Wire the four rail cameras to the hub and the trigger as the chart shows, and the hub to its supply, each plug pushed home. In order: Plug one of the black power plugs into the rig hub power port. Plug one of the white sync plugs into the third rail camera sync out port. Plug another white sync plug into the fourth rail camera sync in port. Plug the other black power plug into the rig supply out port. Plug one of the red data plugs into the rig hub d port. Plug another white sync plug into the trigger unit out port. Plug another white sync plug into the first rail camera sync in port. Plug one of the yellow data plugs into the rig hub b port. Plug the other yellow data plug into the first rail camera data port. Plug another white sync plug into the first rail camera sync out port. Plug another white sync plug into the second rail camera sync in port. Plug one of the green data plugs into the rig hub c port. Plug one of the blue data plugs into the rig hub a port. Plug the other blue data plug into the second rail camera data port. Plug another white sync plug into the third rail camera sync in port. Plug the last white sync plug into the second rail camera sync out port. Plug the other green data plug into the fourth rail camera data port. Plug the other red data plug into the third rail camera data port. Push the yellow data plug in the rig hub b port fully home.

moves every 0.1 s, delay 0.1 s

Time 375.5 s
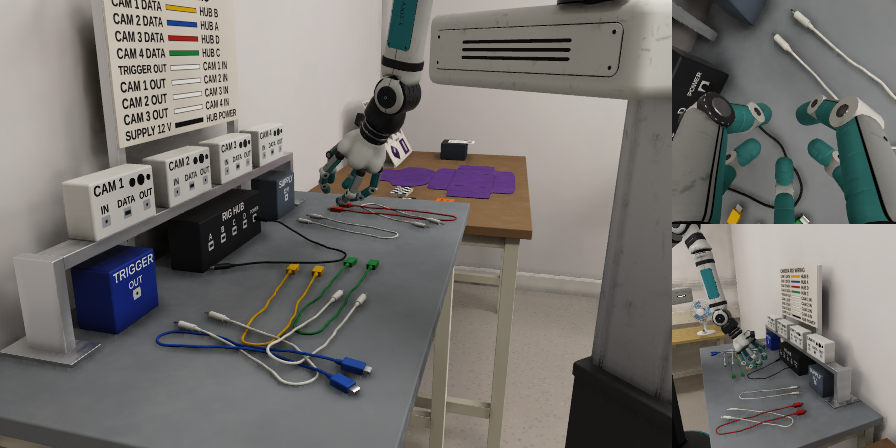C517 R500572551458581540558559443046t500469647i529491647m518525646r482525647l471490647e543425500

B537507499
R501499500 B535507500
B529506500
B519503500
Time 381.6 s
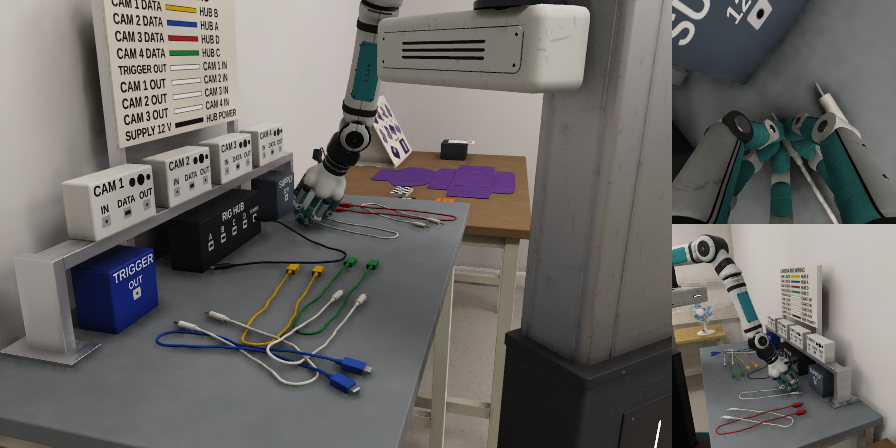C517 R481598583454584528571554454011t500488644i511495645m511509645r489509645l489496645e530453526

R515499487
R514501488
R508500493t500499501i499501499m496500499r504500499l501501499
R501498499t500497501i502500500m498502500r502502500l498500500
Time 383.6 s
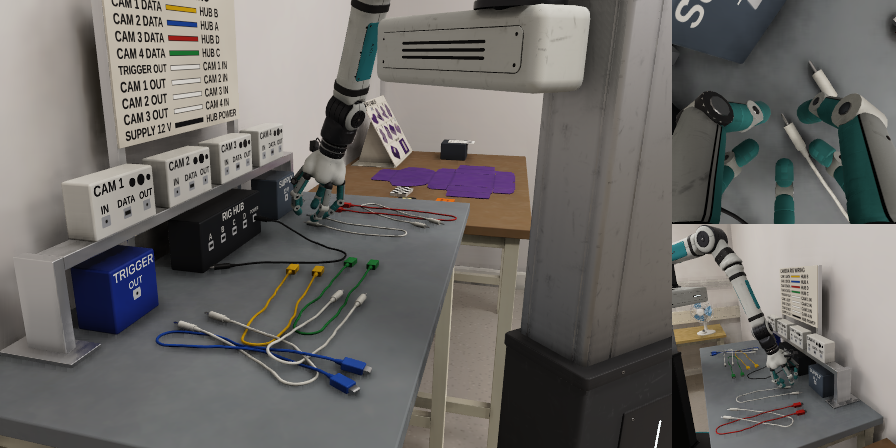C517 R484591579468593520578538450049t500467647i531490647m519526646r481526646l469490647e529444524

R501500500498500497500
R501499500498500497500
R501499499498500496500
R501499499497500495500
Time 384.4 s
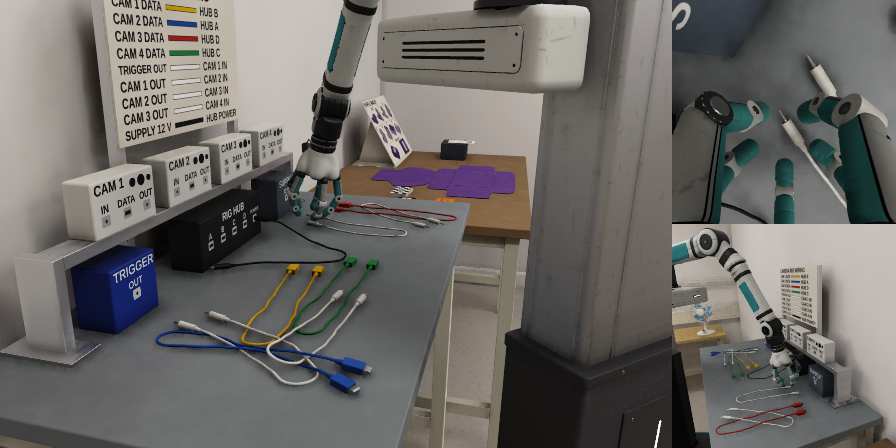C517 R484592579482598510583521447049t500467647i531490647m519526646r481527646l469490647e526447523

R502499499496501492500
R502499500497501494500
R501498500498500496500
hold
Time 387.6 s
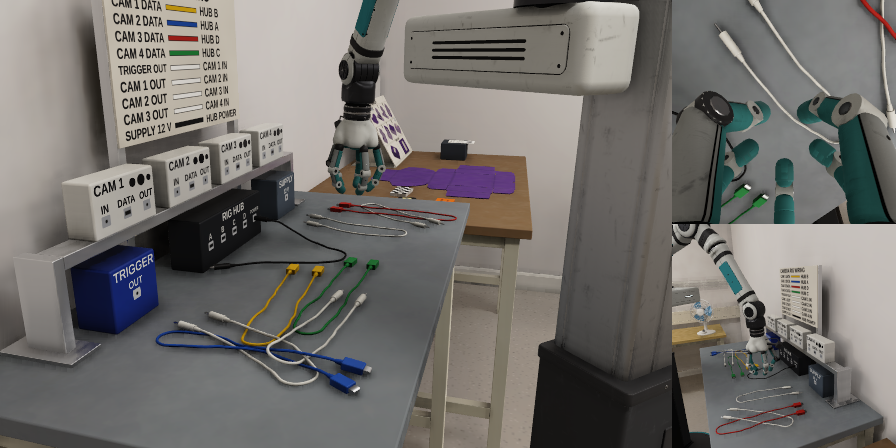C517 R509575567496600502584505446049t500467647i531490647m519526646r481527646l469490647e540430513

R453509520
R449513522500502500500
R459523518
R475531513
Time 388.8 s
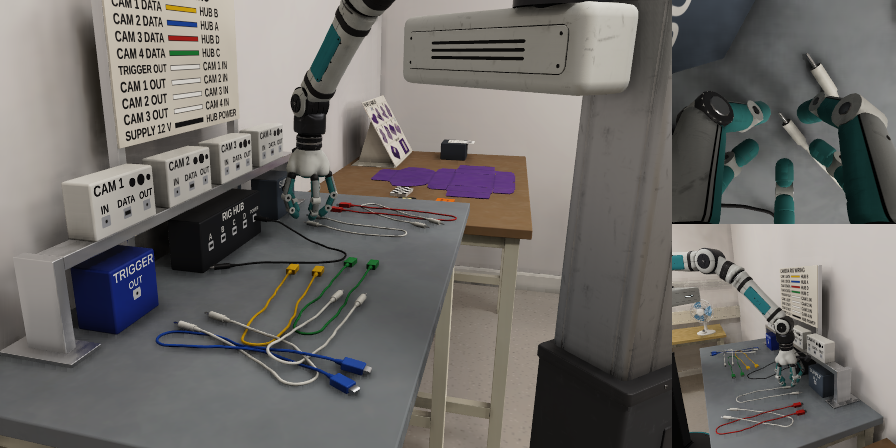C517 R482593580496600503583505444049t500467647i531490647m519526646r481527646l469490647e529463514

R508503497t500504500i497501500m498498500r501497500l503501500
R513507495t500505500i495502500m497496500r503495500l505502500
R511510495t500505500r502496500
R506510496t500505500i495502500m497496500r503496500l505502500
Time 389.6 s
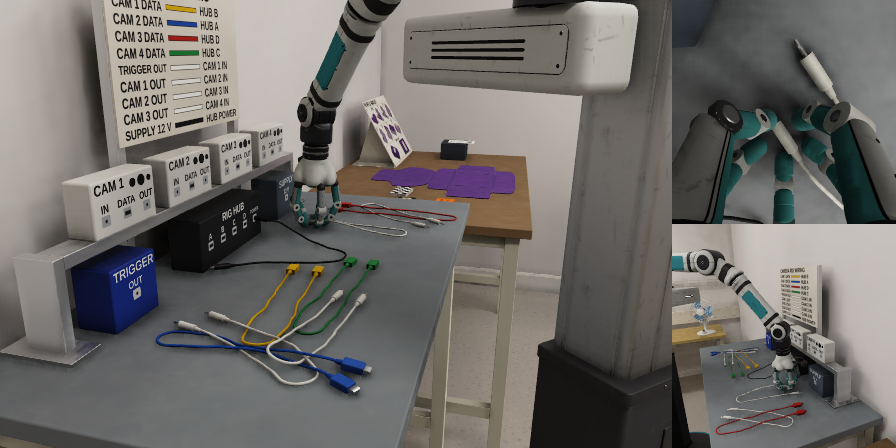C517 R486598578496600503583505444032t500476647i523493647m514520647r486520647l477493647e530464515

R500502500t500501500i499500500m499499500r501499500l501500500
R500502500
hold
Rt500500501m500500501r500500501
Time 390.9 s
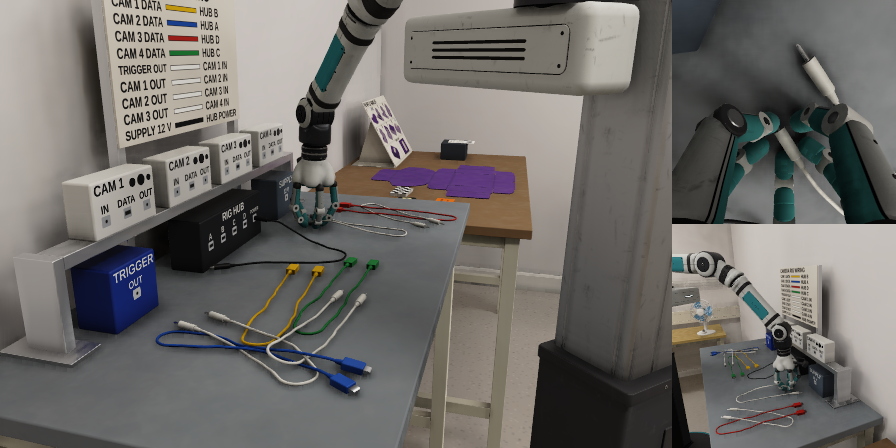C517 R485598579496600503583505444027t500480647i521493646m512518646r487518646l479493647e530466515

Rr500499500
R502501499501500502500m500499500l501500499
R502499498503500505500
R502499498506500509500
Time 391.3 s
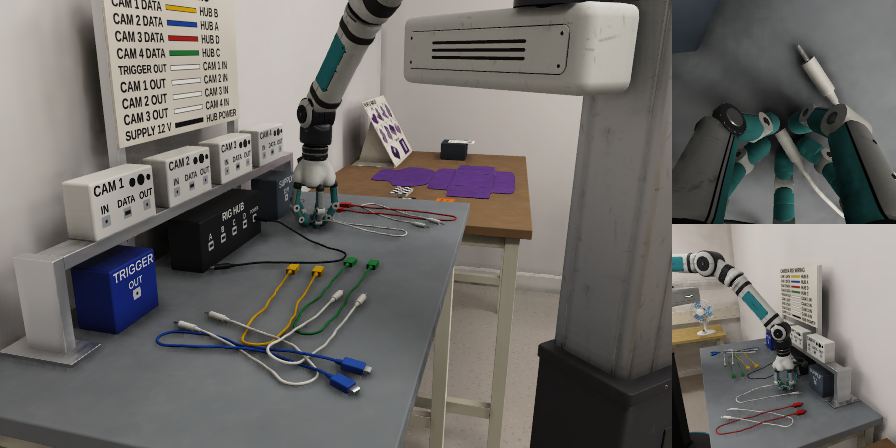C517 R485598579494600504583507444025t500480646i519493646m512517646r487517646l480494646e530466515

R503499497508500512500
R503499497507500512500
R503499498506500509500
R502499498505500508500
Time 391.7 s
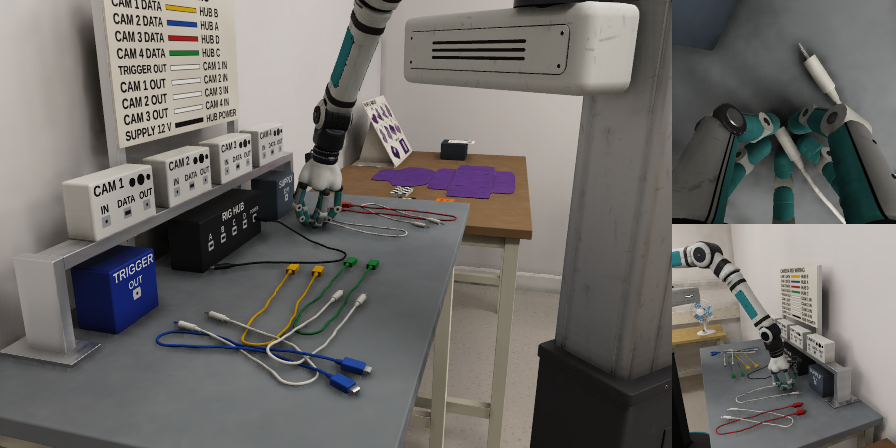C517 R485598578479597513580525446024t500480646i519493646m512515646r488516646l481494646e532458516

R502499498504500507500
R503499499504500505500
R502499499503500504500
R501499499502500504500
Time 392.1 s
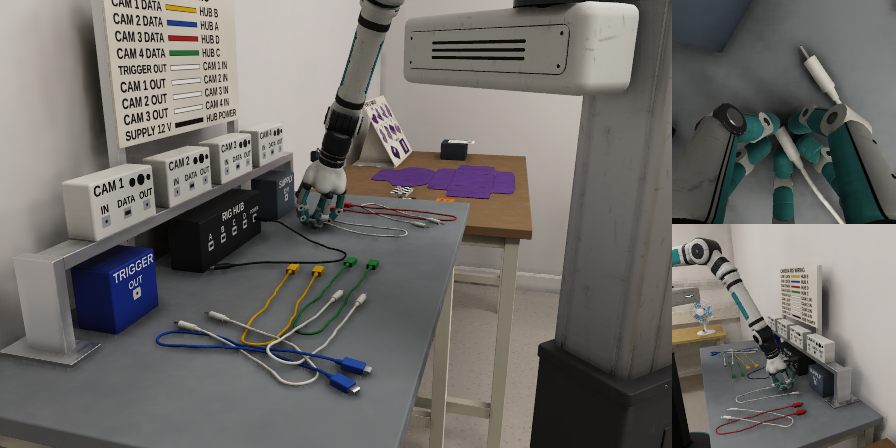C517 R485597578472594519578534447024t500480646i519493646m512515646r488516646l481494646e533454517

R501499499502500504500
R501500499503500504500
R502500499503500504500
R502499499502500504500
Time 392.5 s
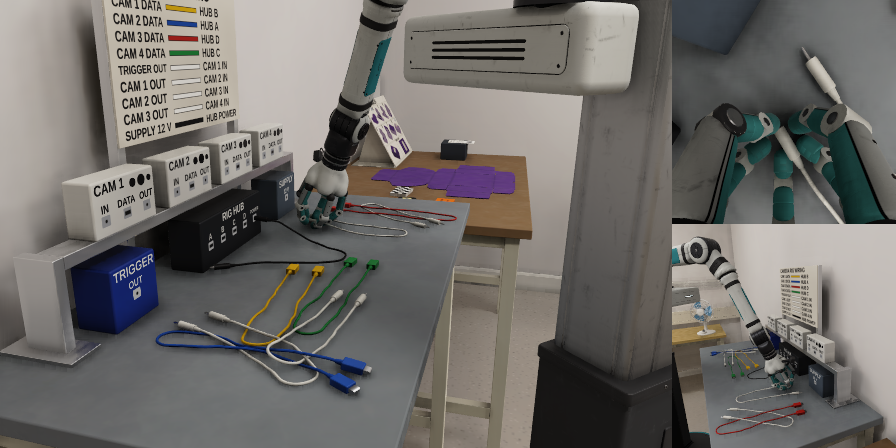C517 R485597578466591523576540449024t500480646i519493646m512515646r488516646l481494646e534454517

R502499500502500504500
R502499500502500504500
R503499499503500503500
R503499499503500503500
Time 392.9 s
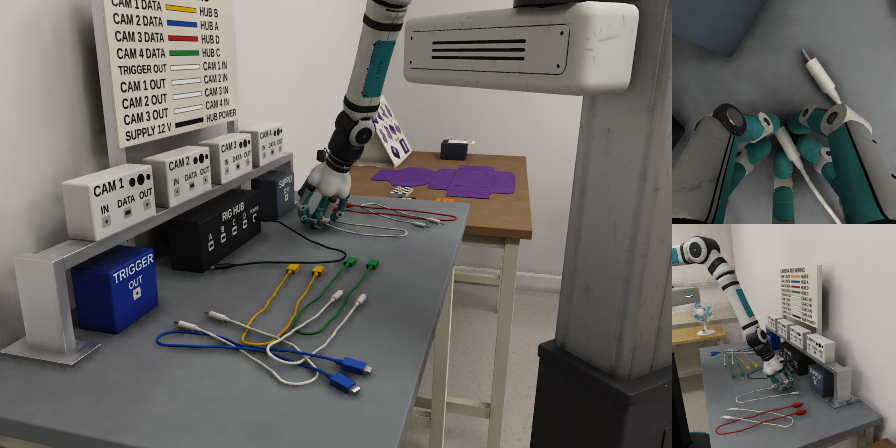C517 R486597578462589525573546450024t500480646i519493646m512515646r487516646l481494646e535453517

R502499499503500504500
R502499498503500506500
R503499497504500507500
R503500498506500510500
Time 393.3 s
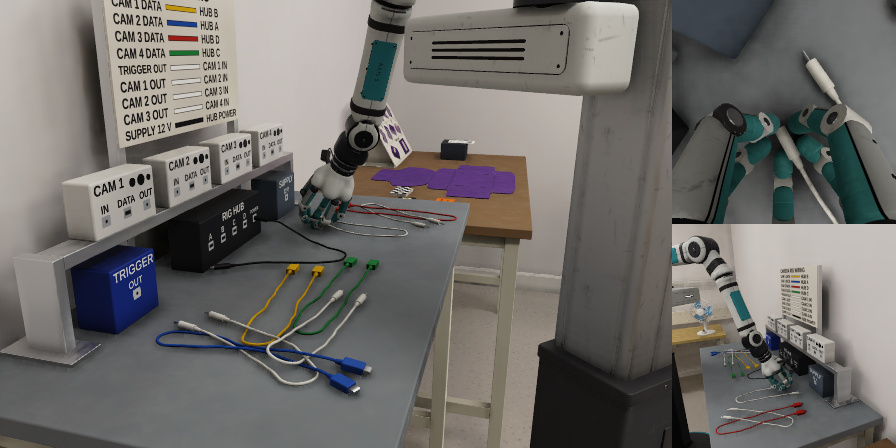C517 R486597577456585529570553452024t500480646i519493646m512515646r487516646l481494646e536453518

R504500499508500511500
R504500500506500508500
R502500500
hold
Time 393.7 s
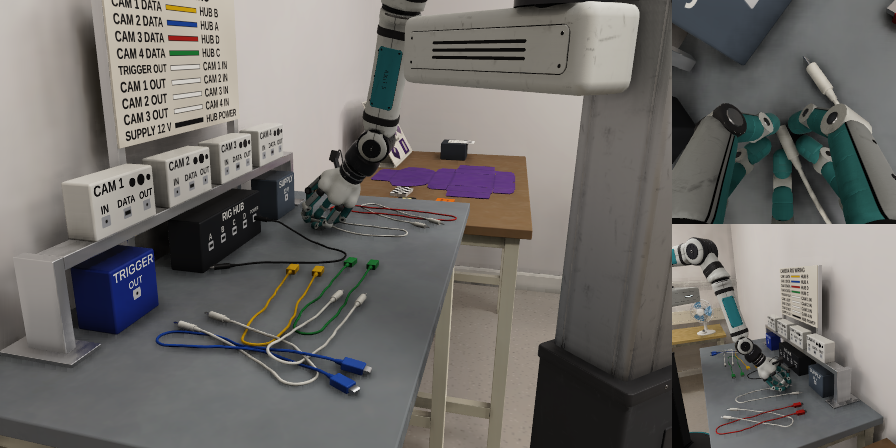C517 R487597577446576536563565457023t500480646i519493646m512515645r487515645l481494646e539455520

hold
R501499499t500504499i496502499m498498499r503498499l504501499
R502498499t500505498i495502498m497497498r504497498l505502498
R503497499t500505498i493502497m496495497r505496497l507502497
R503495498m496496497
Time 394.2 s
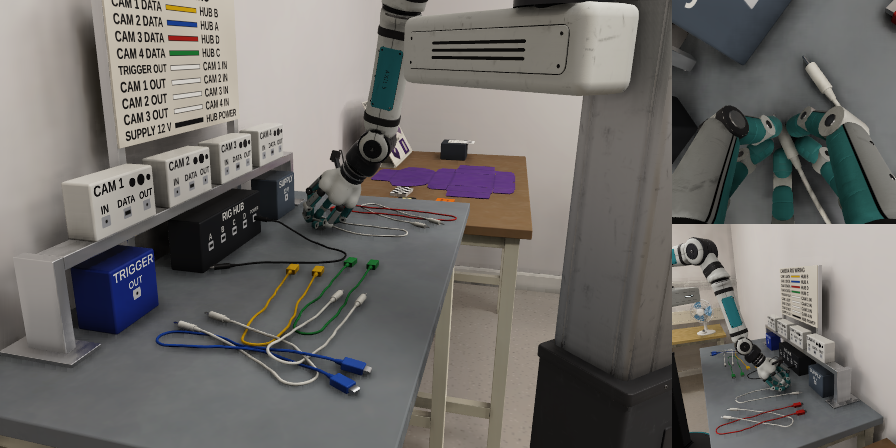C517 R487596577446576536563565457018t500484645i516495644m511513645r488513645l484495644e539455520

R502492498t500502499i496501498m495496497r504497497l504501498
R501489498r504497498
R500488499
R501489500m496498499
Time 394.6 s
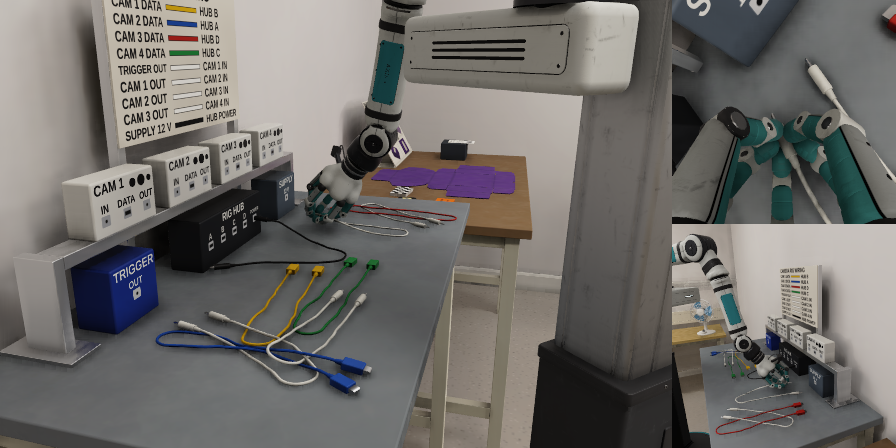C517 R487593577446576536563565457014t500486644i512496642m511511644r489511644l488496642e539452519

R501493500
hold
Rm496498498
hold
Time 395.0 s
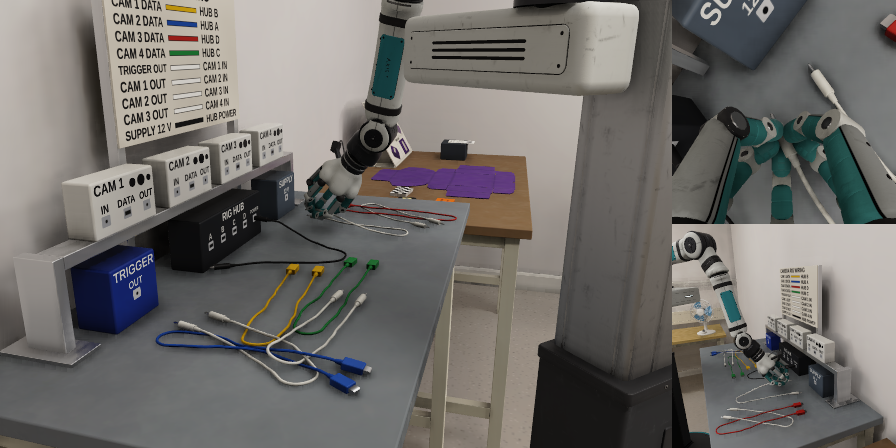C517 R487591577446576536563565457014t500486644i512496642m511511644r489511644l488496642e539449519

R501497498t500502499i498501499m495497496r506498497l502501499
R500485495500498500500t500504498i495502497m493494495r507495496l505502497
R499471490500496500500
R495462482500493500500t500504498r507495496
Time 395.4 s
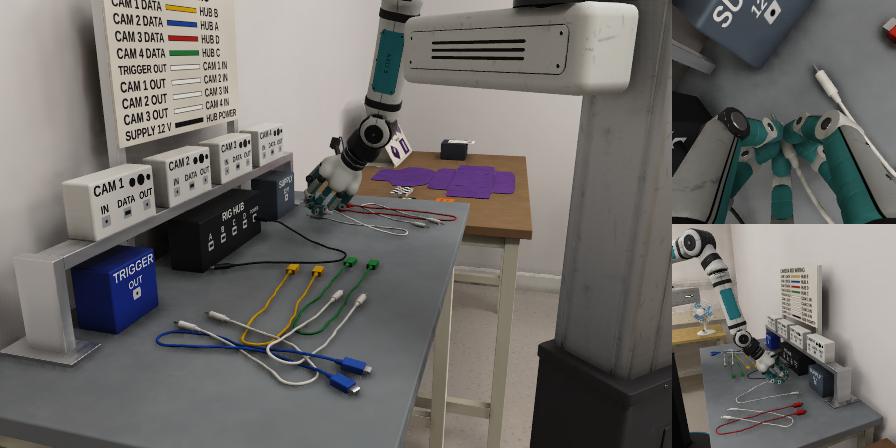C517 R487587576445576535564565458012t500487643i510496642m510510644r489510643l490496642e540447519

R490460475500490500500
R486459471500489500500m492495495
R484461469500488501500r507496496
R477465473500488501500
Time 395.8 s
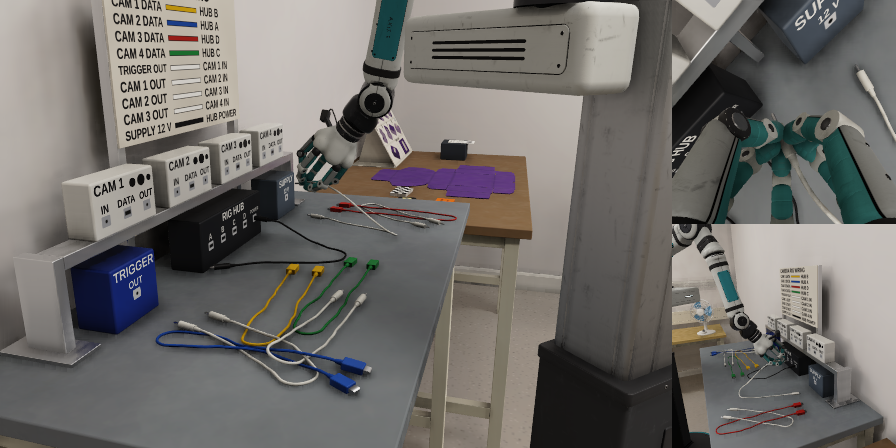C517 R482570565441576528569565468012t500487643i510496642m510510644r490510643l490496642e539431513

R471471481500490500500
R468481492499494500500
R469491501499497500500
R476498505
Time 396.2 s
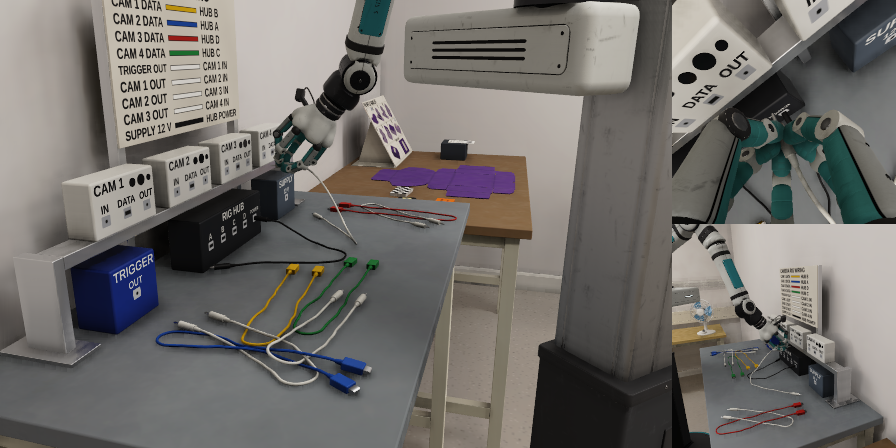C517 R469560558438576520572565476012t500488643i510496642m510510643r490510643l490496642e536422506

R485500505500499501500
R492499503
R496499502
R498499500r508496496
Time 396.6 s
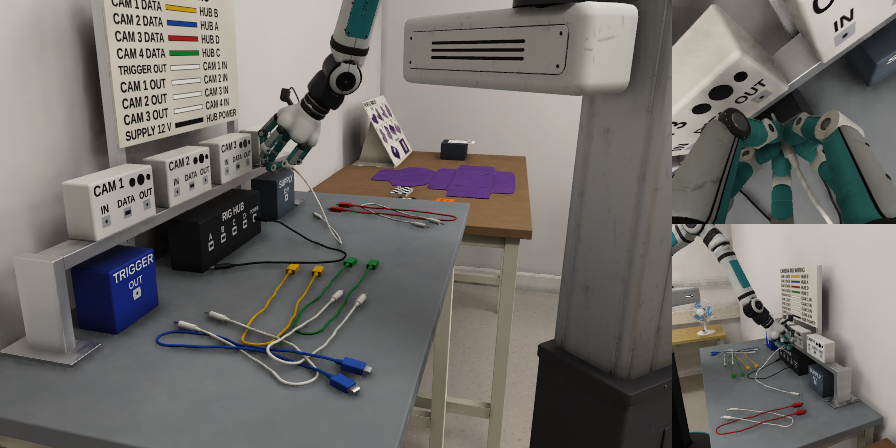C517 R462560560437576519572565477012t500488643i510496642m510510643r490510643l490496642e533425505

hold
hold
hold
R500498501501500502500
R498497502501500504500
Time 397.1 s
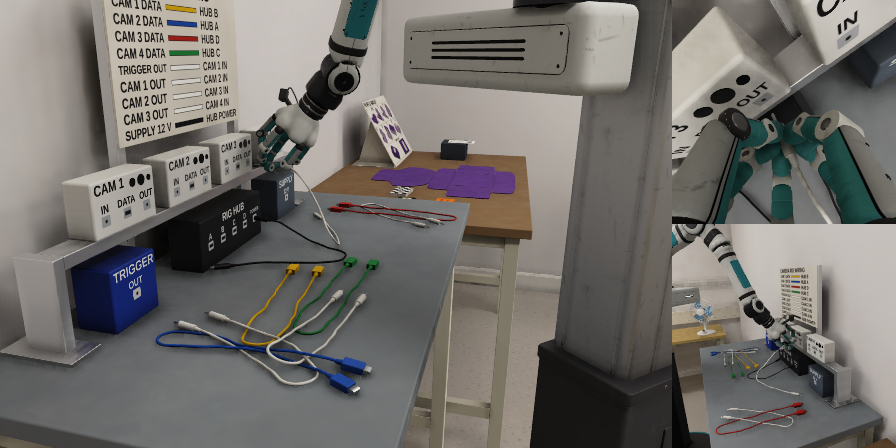C517 R462560560437576519572566477012t500488643i510496642m510510643r490510643l490496642e533426505

R497497502501501504500
R496498502501501503500
R496498501501500502500
R497499501
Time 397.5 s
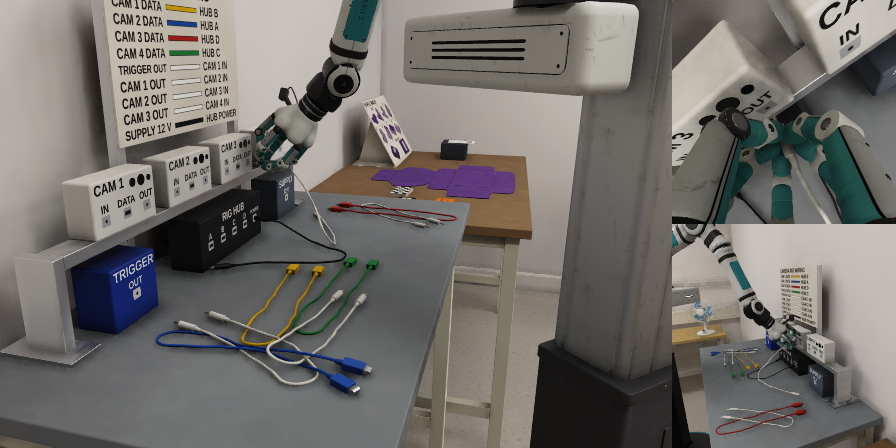C517 R460560561434572521568569477012t500488643i510496642m510510643r490510643l490496642e532427506

R497499501
R497499500
Rr508497496
Rm491496495
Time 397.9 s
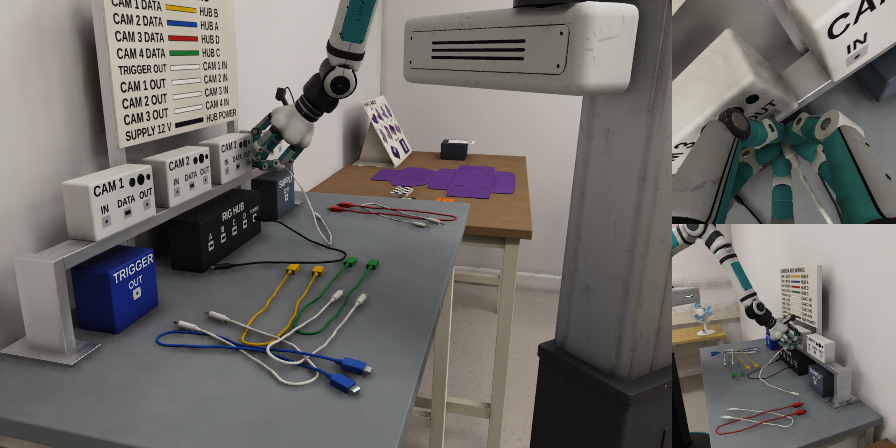C517 R458560562433572521568570478012t500488643i510496642m511510644r490510643l490497642e532428506

hold
hold
R500499500i496502498m491495495r508496496l504501498
R499499501501500501500
R498499501501500502500
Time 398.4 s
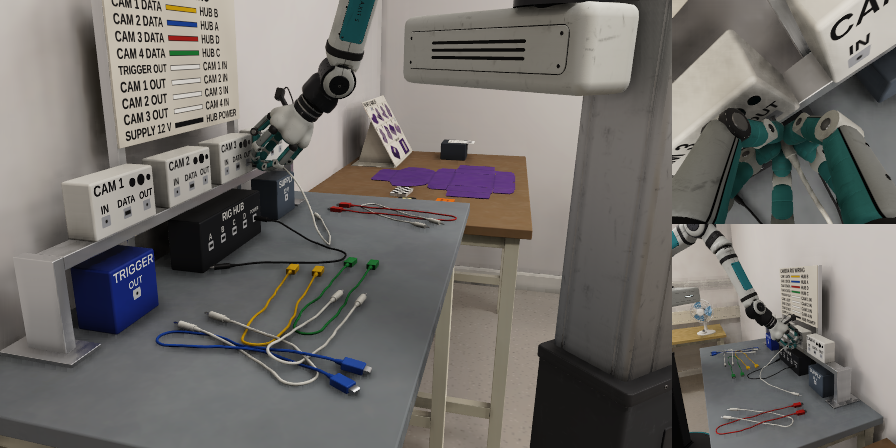C517 R457560562433571521568570478012t500488643i510497642m510510644r490510643l490497642e531428506

R498499501
R498499501500500502500t500503498l505501497
R497499501501500502500
R496499501
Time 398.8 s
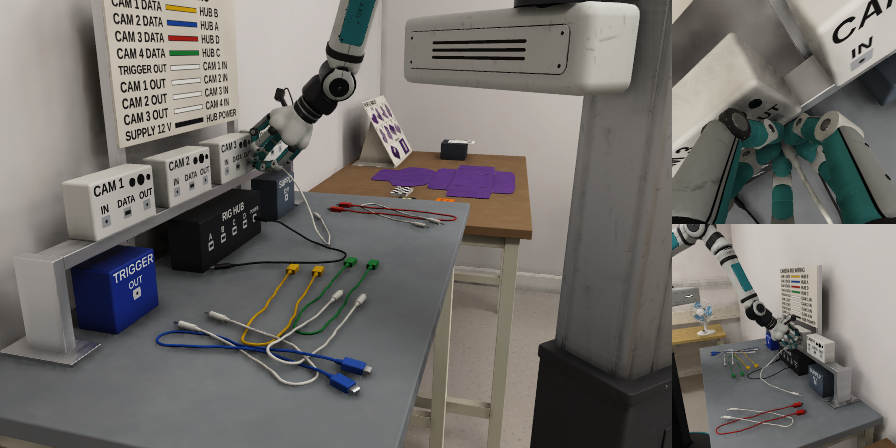C517 R457560562432570521566572478012t500488643i510497642m510510644r490511643l490497641e531429506

R496499501501500502500t500502499i497501498m492496495r507497496l503500498
Rt500501500i499500500m493498497r506498498l501499500
R499499501500500501500t500500501m495498498r504499498l500499500
R500499500t500501500i500499500m498499499r502499499
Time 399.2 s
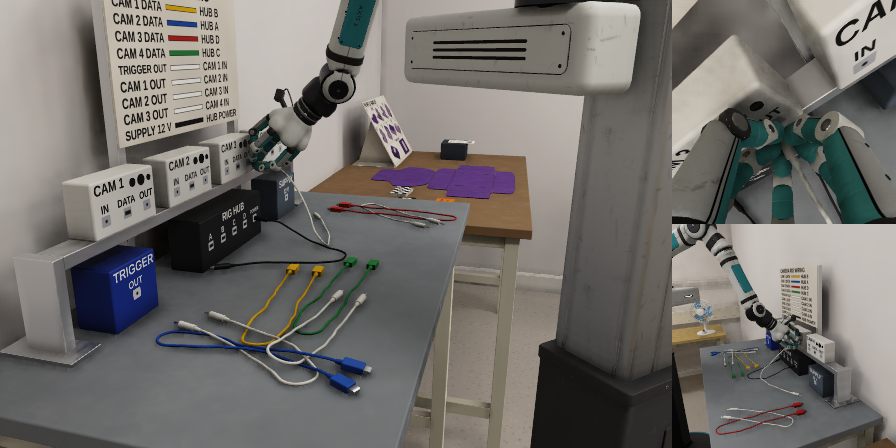C517 R456560562431568522565573479013t500488643i510497642m510511644r490511644l490497641e531430507

R502499499t500500499i500500499m500499500r500499500l501500500
R505499498m501500500r500500499l500500499
R508499498t500499500i501500500r500501500l499500500
R511500497500499501500t500499500m500501500
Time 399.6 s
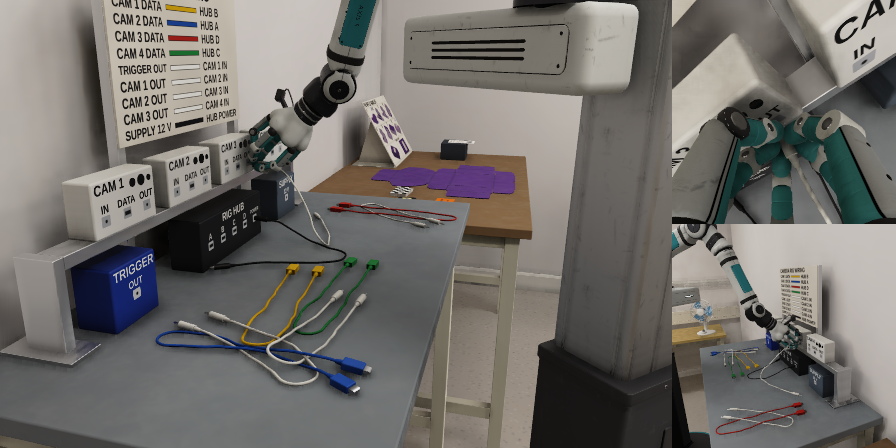C517 R456560562430568522565573479015t500487643i511497642m512512644r489512644l489497642e531429507

R512501496t500497500i503499500m501503500r499503500l497499500
R510501497t500496499i504499500r498503500l497499500
R507501498500499500500t500496499m502502500r499502500
hold
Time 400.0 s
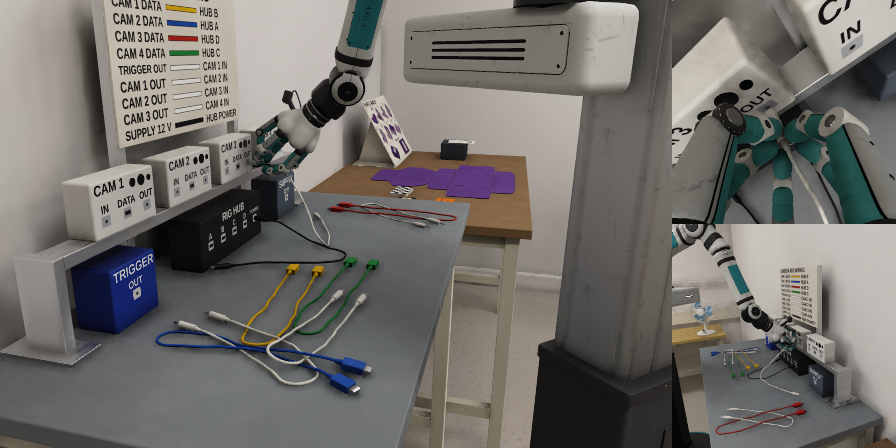C517 R460561561430568521565574479020t500483643i514496642m512514644r488514644l486496641e533429507

Rt500497502i504499502m501503501r499502501l496499502
Rt500497503i504498503m501503501r499503502l495498503
Rt500496503i506498504m501504502r498504502l493498504
R501498499t500496502i505498503m500502501r499503502l495498503
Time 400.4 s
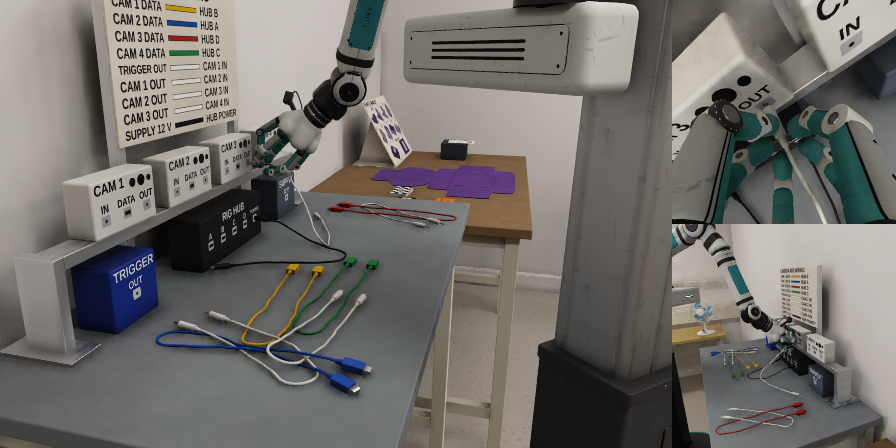C517 R461561561430568521565573480026t500479645i518494644m514516645r487517645l482495644e533429508

R500496500t500501501i500500502m498499501r502499501l500500502
R499495500t500505501i496501501m496496501r503497501l504501501
R498495500t500509501i492502501m495494501r505493501l508502501
Rt500505500i495501500m497496500r503496500l505501500
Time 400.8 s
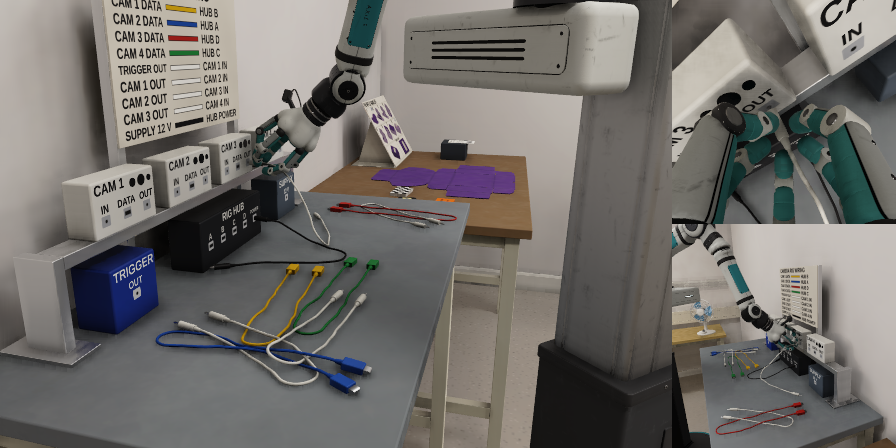C517 R460560561430568521565573480024t500480647i519494647m512516647r488516647l481494646e533428507

R499498500t500505500i495502500m496495500r503495500l505502500
R499499500t500502499i498501499m499498499r502498499l502501499
R499499500t500504498i494502497m496494497r504494497l506502497
R499499501t500508495i488504493m493490492r507490493l511503493
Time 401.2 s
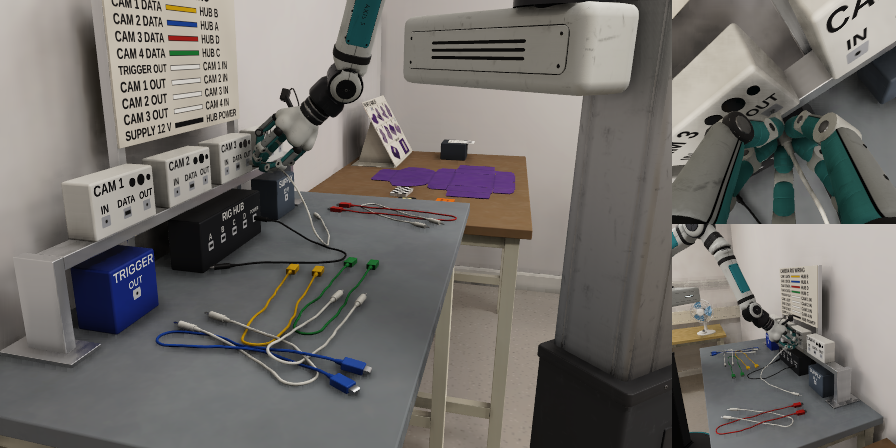C517 R459560561430568521565573480013t500486646i514496647m509512647r491512647l487496646e533428507

R498498501i488504493m492489492r508490492l511504493
R497497501t500508496r508490493l510503494
R495496501t500508496i489504493m492489492r509489492l511503494
R493496502t500509495i488504492m491487491r510487491l513503492
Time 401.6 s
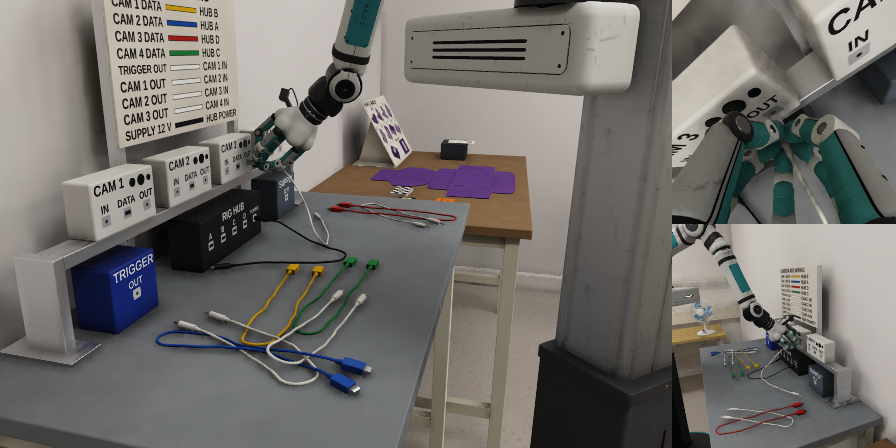C517 R458559561430568521565573480009t500488645i510497645m508511646r492510646l490497644e532428507

R491496502t500509495i487504492m490486490r510486490l513503492
R490497502
R490498502r510486490
R490498502
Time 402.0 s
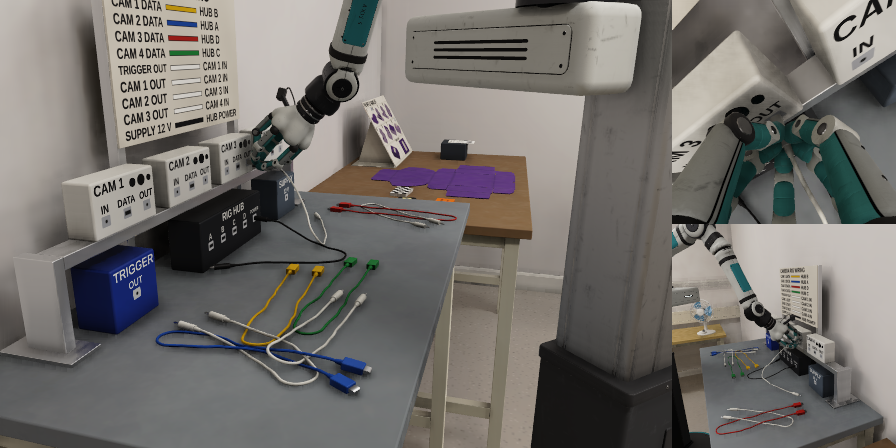C517 R457559562430569521565573480009t500490644i510498644m508511646r492511646l490498644e532429507

R489498503
R489498503
R490497503
R492497502
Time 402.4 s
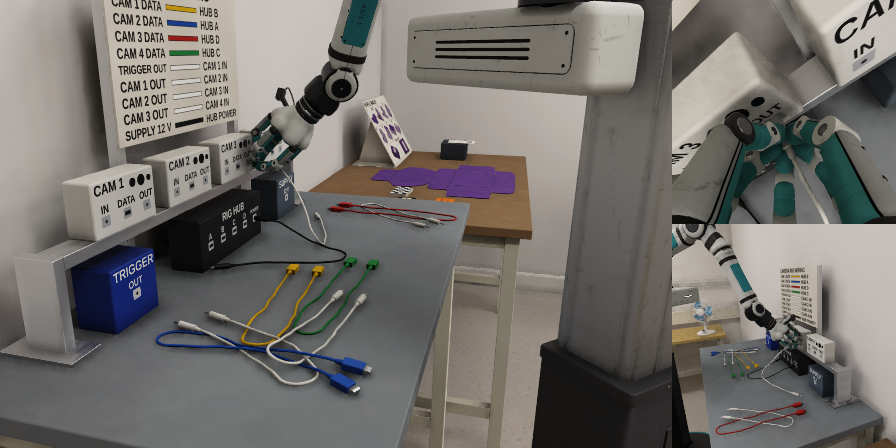C517 R457559562430569521565573479010t500490644i510499644m508512646r492512646l490499644e531429507

R496498501
R500498499t500506496i490502493m492488492r508488492l510502494
R501498499t500502499i496501498m497496498r503496498l503501498
R501498498501500501500t500500499i500501500m500501500r500501500l500501500
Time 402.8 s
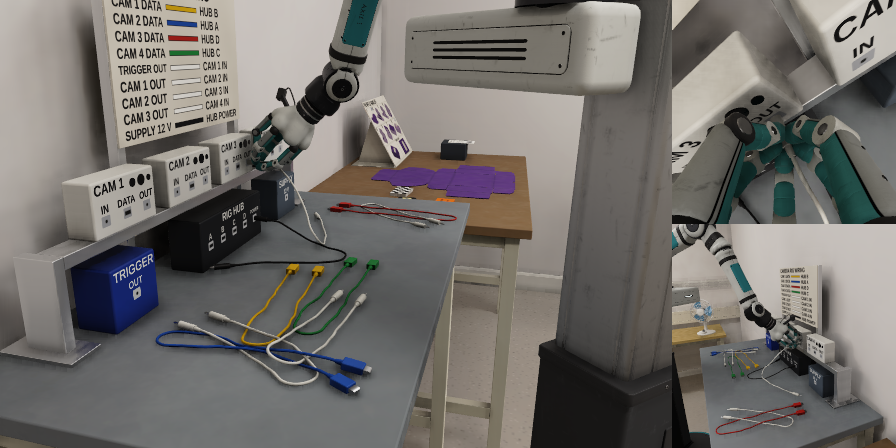C517 R457559562430568521565573480010t500490644i510498644m508512646r492511646l490498644e532429507

R503497497t500499500i500501500l499500500
R505498497t500501500l501500500
R505498498t500501500i499500499l500500499
R505498499t500498500i501500499m500501499r499501500l498499500
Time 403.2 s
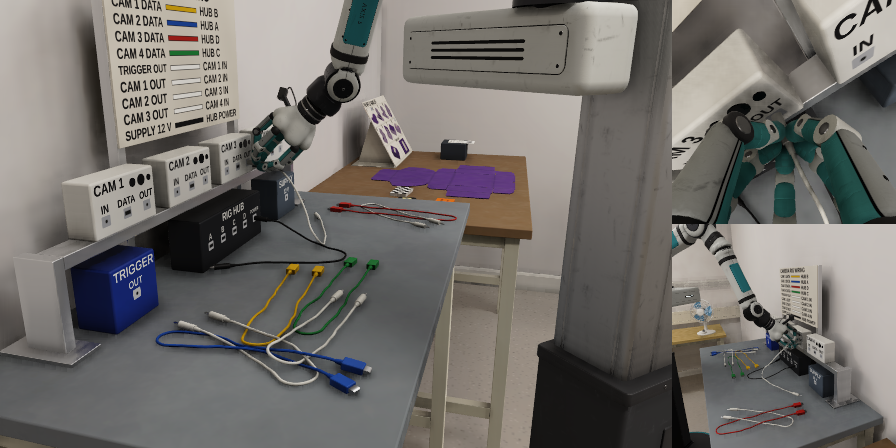C517 R458559561429568521565574481013t500489645i512498645m509514647r492513646l489498644e532428507

Rt500494500i506498499m503504499r496504500l494498500
Rt500489501i511495500m506508499r493508500l489495502
Rt500488502i511495502m506508500l489495502
Ri508496502m504505501
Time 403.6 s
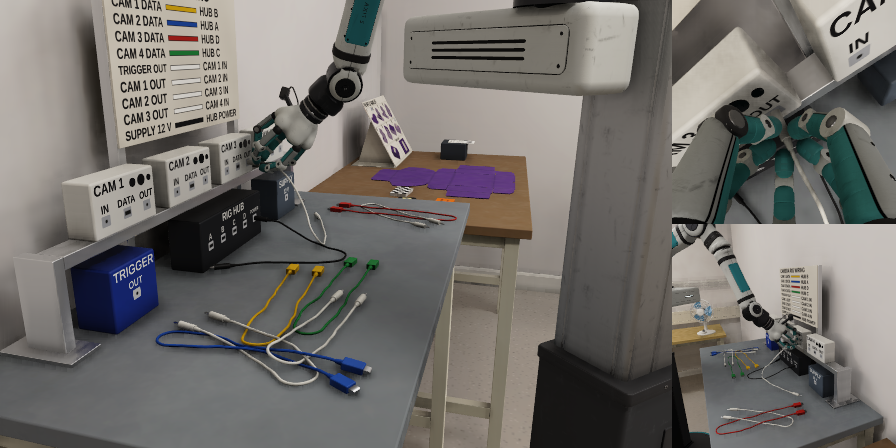C517 R459559561429568521565574480026t500481645i518496644m512518646r487518646l482496645e533428507

Rl495498501
R502497499t500498500m501500501
R505486497500499500500i501499501l498499501
R508476495500496500500t500498500i502499500m501500500r499501500l498499500
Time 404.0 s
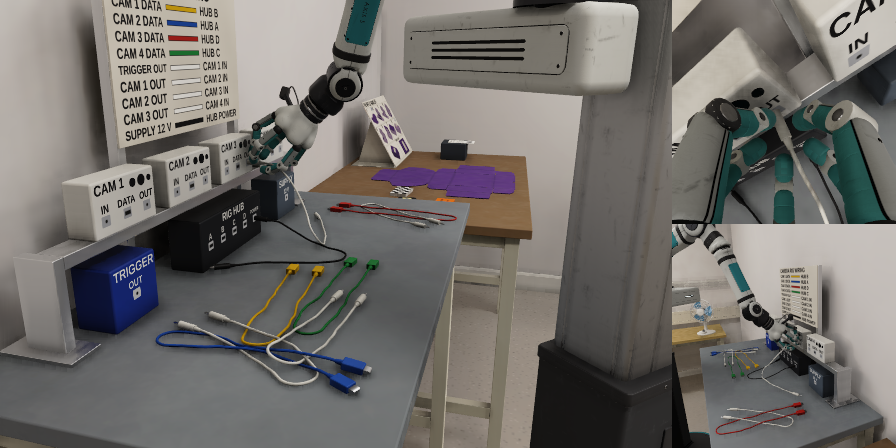C517 R459558561429568521565574480036t500475646i524493646m516522647r485521646l476493646e533427507

R509476492500489498500t500498500i502499500m501501500
R510482488499481496500i502499500
R510486486499476496500t500499500r499501500l499499500
R511488482500472495500t500498500i502499500m501502500r499502500l498499500
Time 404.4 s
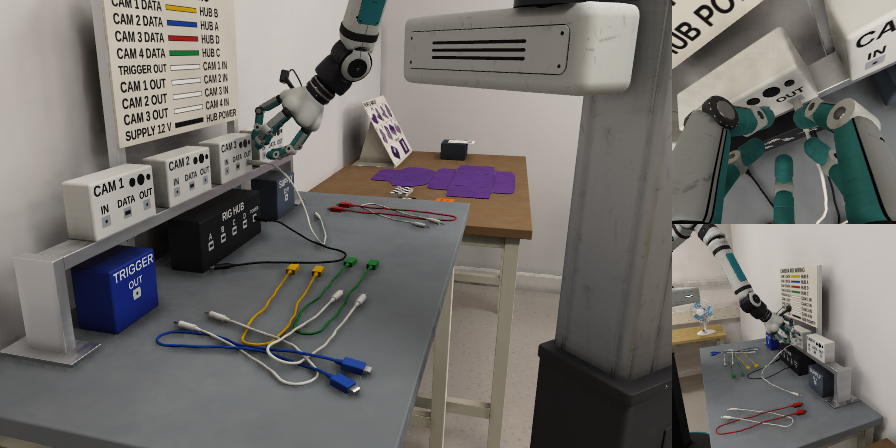C517 R462549557429570507570571494039t500473646i526492646m516522647r484522646l474492646e537420505

R512489477500468493500
R512488475501466493500t500498500i502499500l498499500
R512490474502465493500t500498500i502499500m501502500r499502500l498499500
R511492475502466493500
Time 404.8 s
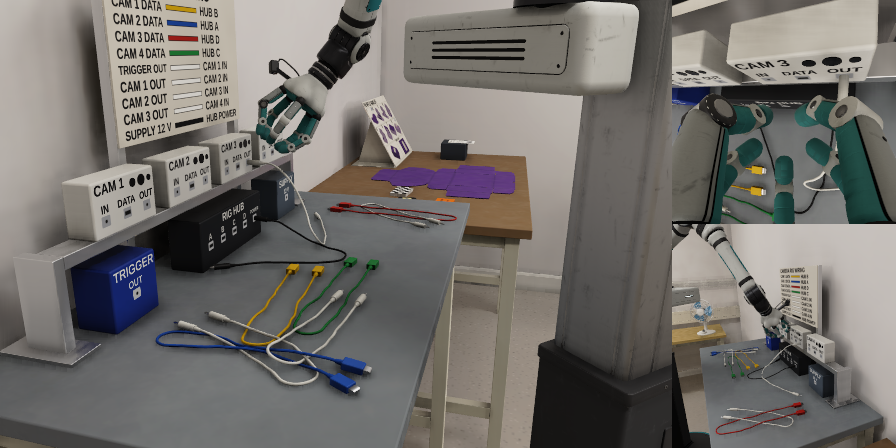C517 R467545546440577477571564528043t500471646i528491646m517524647r483524647l472491646e540418505

R509494480502473495500r499501500
R506495487501482497500
R504496491501489498500
R503497494500494499500
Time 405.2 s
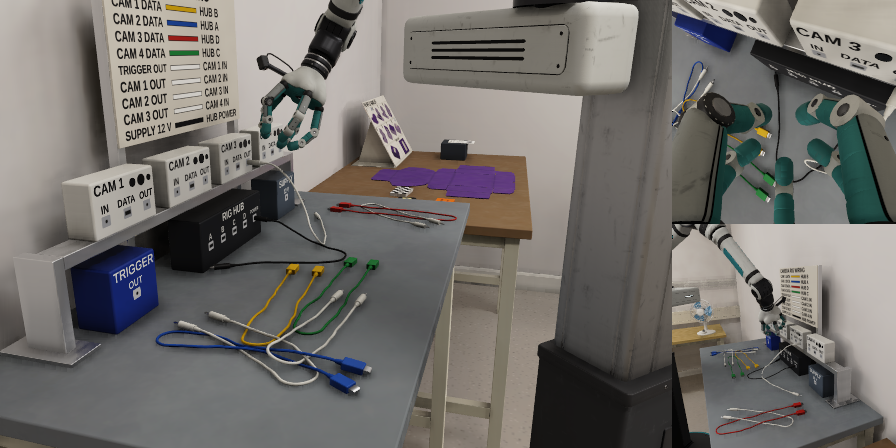C517 R470543539456581462561559553046t500469646i529490646m518525647r482525647l471490646e538418504

hold
R502499499500499500500
hold
hold
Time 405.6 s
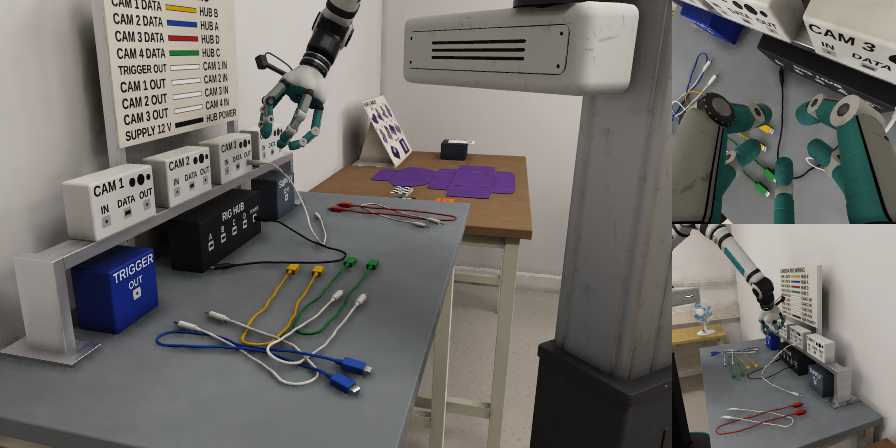C517 R471543538458581460560558556046t500469646i529490646m518525647r482525647l471490646e537418504

hold
B502497500
B507491500
B512484500
B516478500
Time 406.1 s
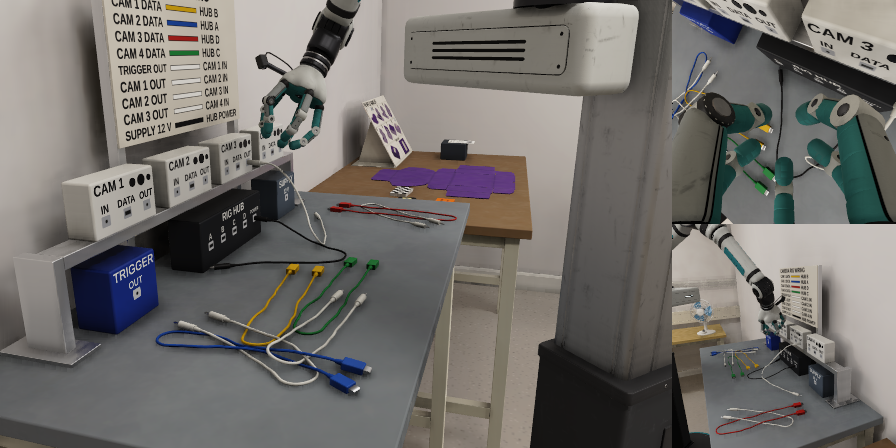C517 R471542539458582460560558556046t500469646i529490646m518525647r482525647l471490646e538418506

B521473500
B525467500
B529462500
B532457500
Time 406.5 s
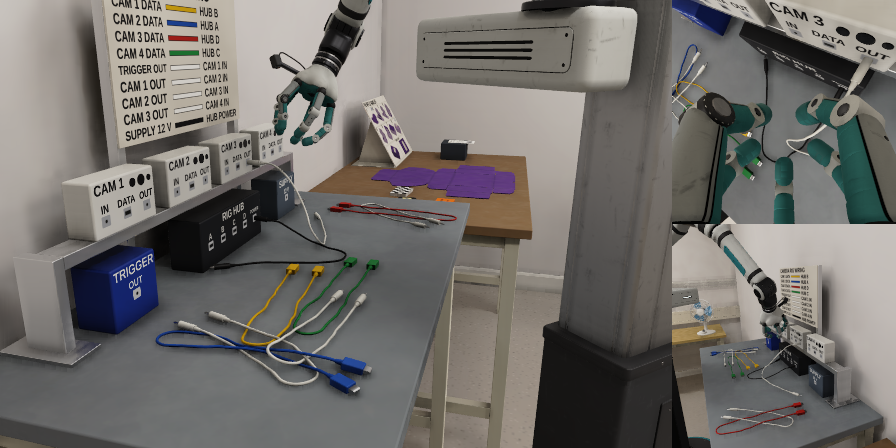C517 R478543552458581460560558556046t500469646i529490646m518525647r482525647l471490646e544418519

B536453500
B538449500
B540447500
B542445500
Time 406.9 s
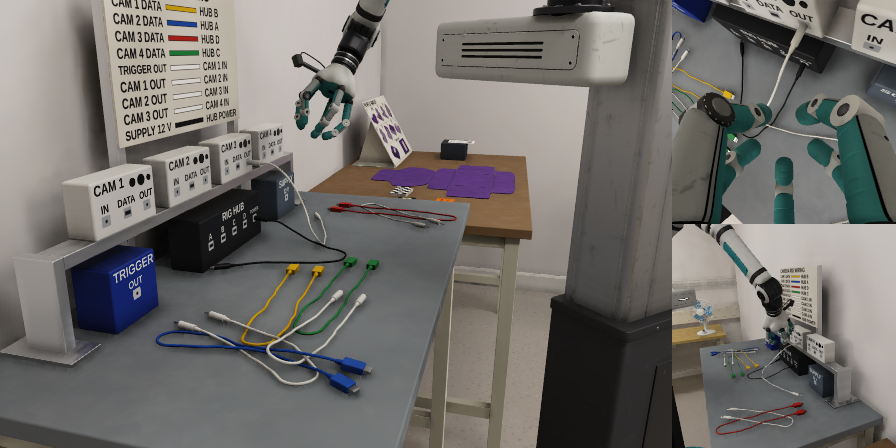C517 R488543575458581460560558556046t500469646i529490646m518525647r482525647l471490646e555418541

B543443499
B543442499
B543442500
B543443500
